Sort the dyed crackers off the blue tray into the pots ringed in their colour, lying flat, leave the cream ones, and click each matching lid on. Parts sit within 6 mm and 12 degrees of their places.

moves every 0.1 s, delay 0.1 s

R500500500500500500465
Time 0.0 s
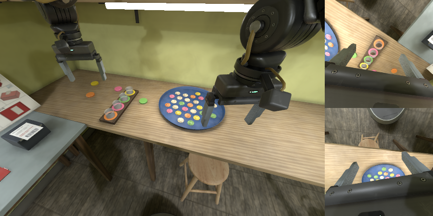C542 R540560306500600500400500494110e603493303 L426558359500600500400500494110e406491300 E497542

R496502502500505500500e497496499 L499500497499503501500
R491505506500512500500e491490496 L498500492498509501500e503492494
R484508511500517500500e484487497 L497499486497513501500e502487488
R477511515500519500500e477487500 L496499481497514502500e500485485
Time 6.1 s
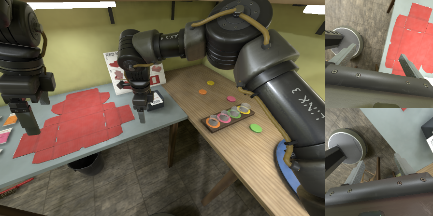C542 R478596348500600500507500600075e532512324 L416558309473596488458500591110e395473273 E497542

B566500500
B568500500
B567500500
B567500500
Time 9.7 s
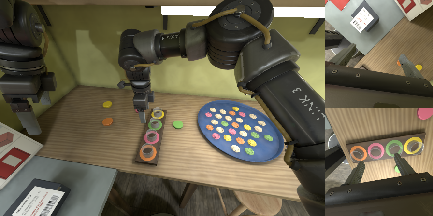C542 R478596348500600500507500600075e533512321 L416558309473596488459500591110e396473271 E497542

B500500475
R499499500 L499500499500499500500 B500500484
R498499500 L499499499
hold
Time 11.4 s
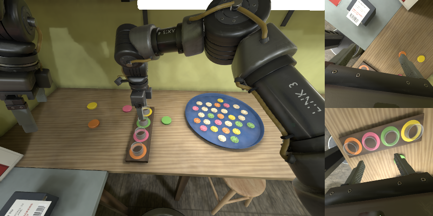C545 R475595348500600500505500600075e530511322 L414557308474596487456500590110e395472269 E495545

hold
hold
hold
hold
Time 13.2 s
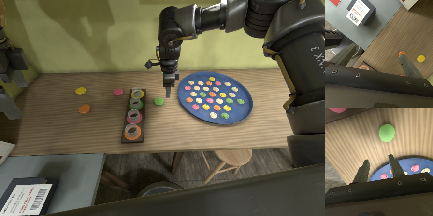C551 R507606362500600500498500600048e557514336 L409555304475596485450500587110e392470263 E491552

R547516517
R546517517
R544519516
R538522513
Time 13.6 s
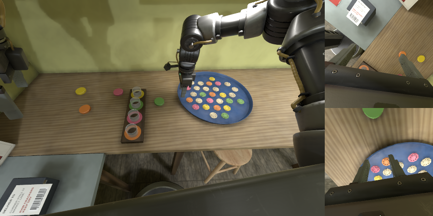C551 R526613369500600500498500600048e571518337 L409555304475596485450500587110e392470263 E491552

R530522510e517510500
R519519507
R509514504
R503507501
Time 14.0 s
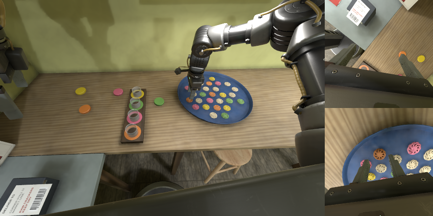C551 R537622373500600500498500600048e579523337 L409555304474595485450500587110e392470263 E491552

hold
R500500499
hold
hold
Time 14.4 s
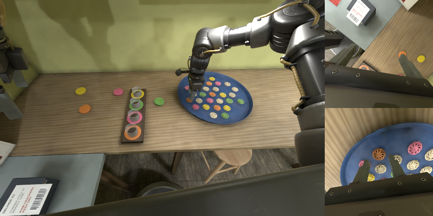C551 R538623373500600500498500600048e579524338 L409555304474596485450500587110e392470263 E491552

R500502500
R500504500
R500506500
R500506500
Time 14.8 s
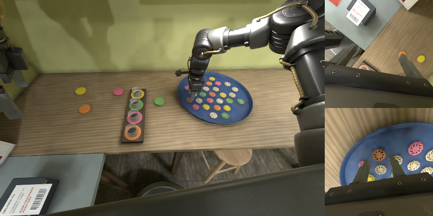C551 R538624373500600500498500600048e579525338 L409555304474596485450500587110e392470263 E491552

R500506500
R500506500
R499506500
R500505500e503507501
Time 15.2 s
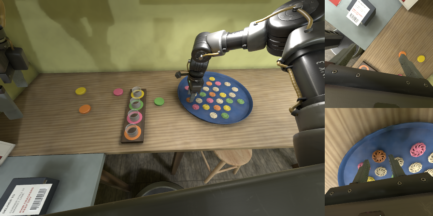C551 R538627373500600500498500600048e579527338 L409555304474595485450500587110e392470263 E491552

R500505500e504509501
R500506500e504509501
R500506500e502507501
R500506500
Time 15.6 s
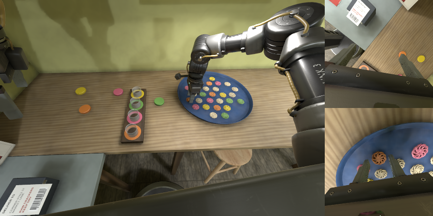C551 R537629373500600500498500600048e580530339 L409555304474595485450500587110e392470263 E491552

R500506500
R500506500
R500505500
R500504500
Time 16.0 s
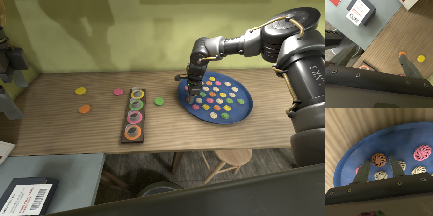C551 R537631373500600500498500600048e580532339 L409555304474596485450500587110e392470263 E491552

hold
hold
hold
R500499500500500500488
hold
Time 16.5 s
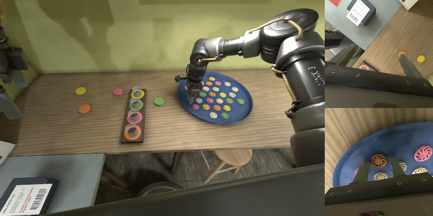C551 R537632374500600500498500600048e579533340 L409555304474596485450500587110e392470263 E491552

R500500500
hold
R500496499
R499486499
R495475496
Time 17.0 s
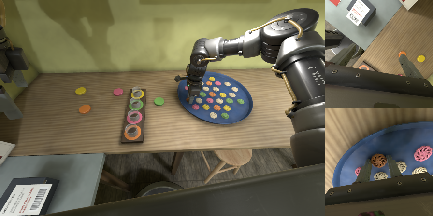C551 R537632374500600500498500600039e580533340 L409555304474596485450500587110e392470263 E491552

R488466491
R480464485
R470469478
R463479473500500500500
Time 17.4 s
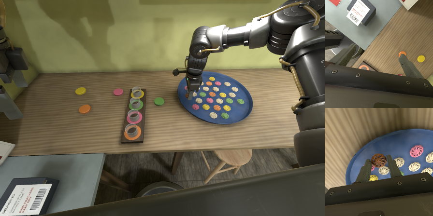C551 R533619370500600500498500600039e579525338 L409555304474595485450500587110e392470263 E491552

R460488471
R459494470
R458498469
R457500469
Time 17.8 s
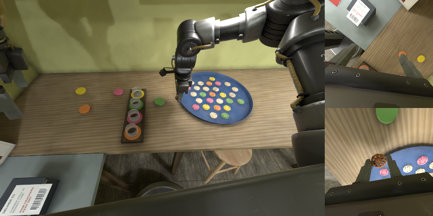C551 R519613360500600501498499600039e570520338 L409555304474595485450500587110e392470263 E491552

R456500469
R457500469e462498498
R458500469
R458500469
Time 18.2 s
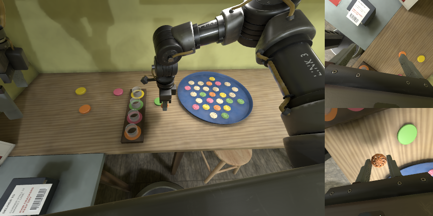C551 R498613345500600500498500600039e554520338 L409555304474595485450500587110e393470263 E491552

R458500469
R458500469
R458500469
R460500470
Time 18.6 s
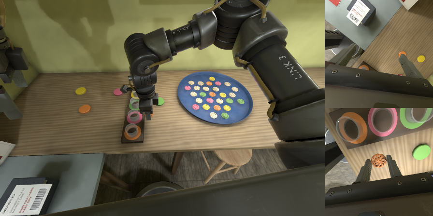C551 R480613332500600500498500600039e537521335 L409555304474595485450500587110e392470263 E491552

R464502473
R472505479
R482508487
R491508494
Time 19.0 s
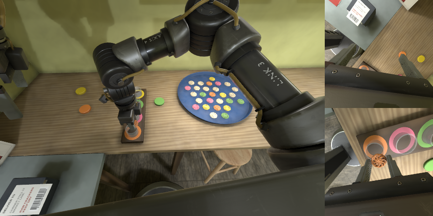C551 R466614322500600500498500600039e522523330 L409555304474596485450500587110e393470264 E491552

hold
hold
hold
hold
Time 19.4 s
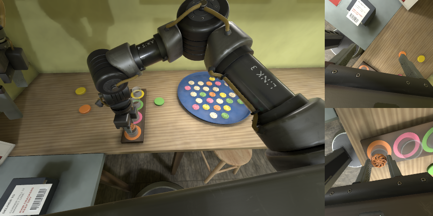C551 R463616319500600500498500600039e519525329 L409555304474595485450500587110e392470263 E491552

R500505500
R500509501
R500508501
hold
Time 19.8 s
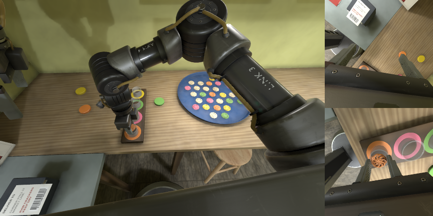C551 R463618319500600500498500600039e519526330 L409555304474596485450500587110e392470263 E491552

hold
hold
R501499500500500500509
hold
R500500500
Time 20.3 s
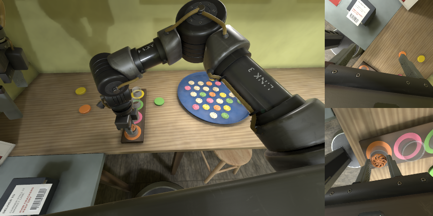C551 R463619320500600500498500600039e519526330 L409555304474596485450500587110e392470263 E491552

hold
R504497501
R512490504
R524489508
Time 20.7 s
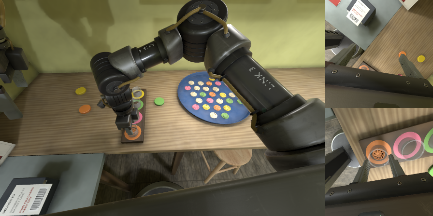C551 R464618320500600500498500600048e519526330 L409555304475596485450500587110e393470263 E491552

R538493513
R548498517e546493515
R553500519e551494514
R554500519e554496512
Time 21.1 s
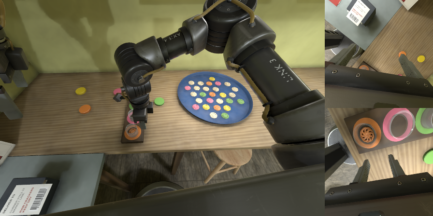C551 R480615326500600500498500600048e533523335 L409555304475596485450500587110e392470263 E491552

R554500518e555497509
R553500518e553497505
R553500518
R553500519
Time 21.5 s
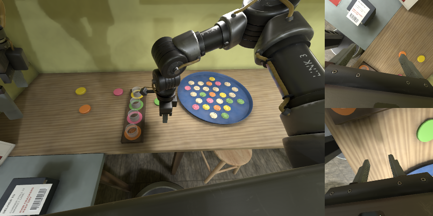C551 R503615334500600500498500600048e556521339 L409555304475596485450500587110e392470263 E491552

R554500519
R554500519
R554500518
R553500518e548500487
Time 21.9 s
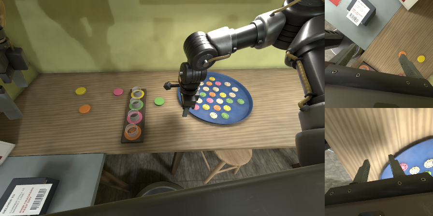C551 R526615342500600500498500600048e579522337 L409555304475596485450500587110e392470263 E491552

R553500519e547498484
R553500519
R553501518
R553505519
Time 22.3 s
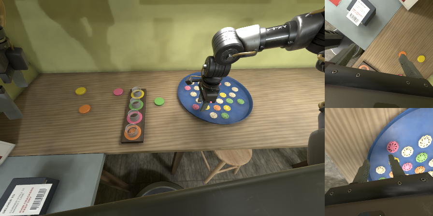C551 R548615349500600500498500600048e599522331 L409555304475596485450500587110e392470263 E491552

R552509519
R547515516
R538521513
R525523509
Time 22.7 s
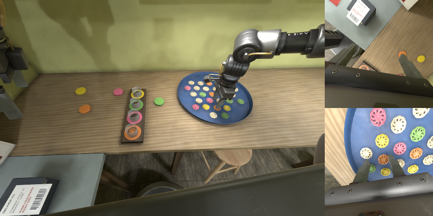C551 R569620357500600500498500600048e613527324 L409555304474596485450500587110e392470263 E491552

R512520505
R504513502e501506501
R500505500e499500501
hold
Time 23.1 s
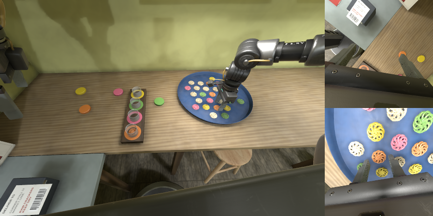C551 R574628359500600500498500600048e616532323 L409555304474595485450500587110e392470263 E491552

hold
hold
R500505500
R500510500
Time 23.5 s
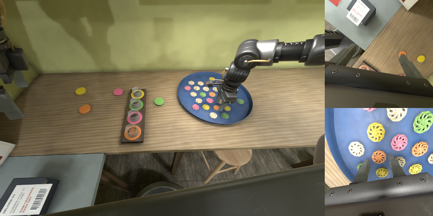C551 R574628358500600500498500600048e616532323 L409555304474595485450500587110e392470264 E491552

R500511500
R500509501
R500506500
hold
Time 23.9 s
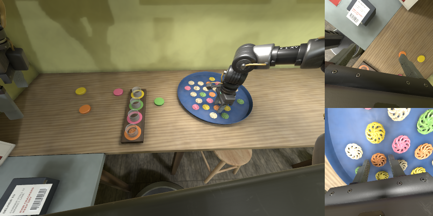C551 R574632359500600500498500600048e615534324 L409555304474595485450500587110e392470263 E491552

hold
hold
R500499500500500500488
hold
hold
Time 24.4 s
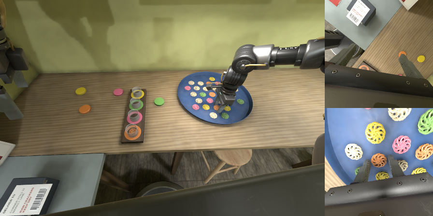C551 R574632359500600500498500600046e615534324 L409555304474596485450500587110e392470264 E491552

R500500500
R499494500
R498484499
R491474496
R480468492
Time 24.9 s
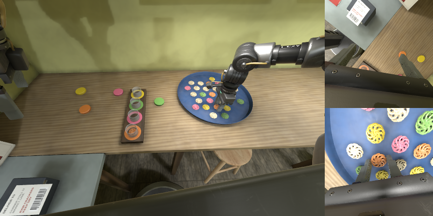C551 R574629358500600500498500600039e616533324 L409555304474595485450500587110e392470263 E491552

R469469489500500500500
R459477486e479482509
R453486484e470486514
R450493482e467490516
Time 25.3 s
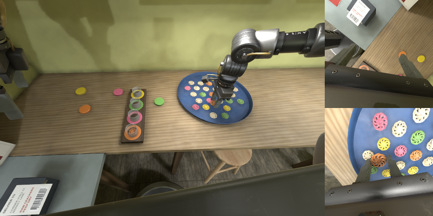C551 R564618355500600501498499600039e610525326 L409555304474595485450500587110e392470264 E491552

R450497482e464495517
R451499482e462496516
R451500482
R450500482
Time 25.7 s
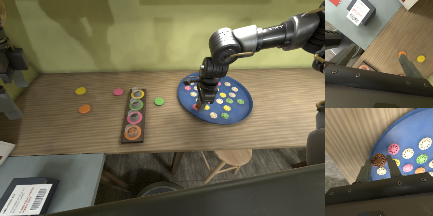C551 R541615347500600500498500600039e595522332 L409555304474595485450500587110e392470263 E491552

R450500483
R449500482
R450500482
R451500483e451498504
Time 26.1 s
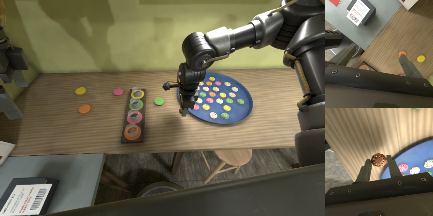C551 R519615339500600500498500600039e575522338 L409555304474595485450500587110e392470263 E491552

R450500482e450498501
R450499482e449499498
R450500482
R450500482
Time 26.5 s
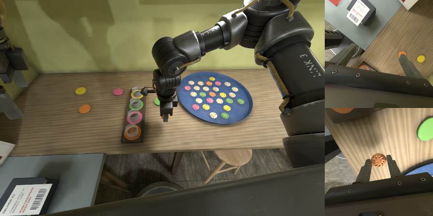C551 R498615332500600500498500600039e554521338 L409555304474595485450500587110e392470263 E491552

R451500482
R451499483
R454500484
R459502485
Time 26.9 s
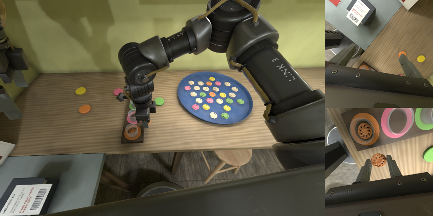C551 R477615324500600500498500600039e533523335 L409555304474595485450500587110e392470263 E491552

R469505489
R481508493
R492508497
R498504499
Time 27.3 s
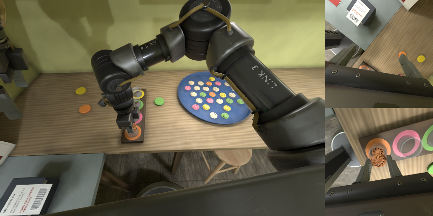C551 R464617320500600500498500600039e520525330 L409555304474596485450500587110e393470264 E491552

R500501500
hold
hold
R500500500500500500514
R500500500500500500509
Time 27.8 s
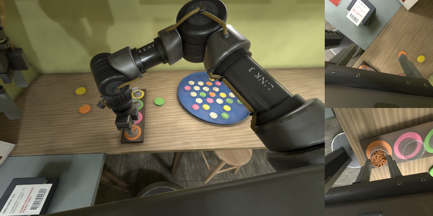C551 R463619319500600500498500600039e519526330 L409555304474596485450500587110e392470263 E491552

hold
hold
hold
hold
R504496503500503500500
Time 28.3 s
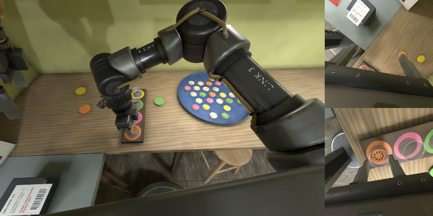C551 R463619319500600500498500600048e519526330 L409555304474596485450500587110e392470263 E491552

R511490507500509500500
R522489513500514500500
R535494520500516500500
R544499525500516500500
